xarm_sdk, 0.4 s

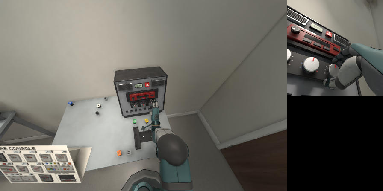R -77 667 162, -39 89 -23, 27 35 90, 51, tips 15 13 124, 21 79 125, 5 78 123. Base. Head 99 51. Camera -71 247 784, -9 62 -78, 99 15 0
arm.set_servo_cartesian([-76.9, 667.1, 161.9, 104.7, -22.1, -161.9])
arm.set_gripper_position(448)
arm.move_thumb(15.0, 13.1, 124.5)
arm.move_index(21.1, 79.4, 125.1)
arm.move_middle(4.5, 77.9, 123.4)
base.move(0.0, 0.0, 0.0)
head.move(98.5, 51.1)

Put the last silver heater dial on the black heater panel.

arm.set_servo_cartesian([-76.7, 660.1, 165.1, 104.7, -22.1, -161.8])
arm.set_gripper_position(471)
arm.move_thumb(14.8, 14.1, 124.5)
arm.move_middle(3.9, 83.7, 125.8)
base.move(0.2, 0.0, 0.0)
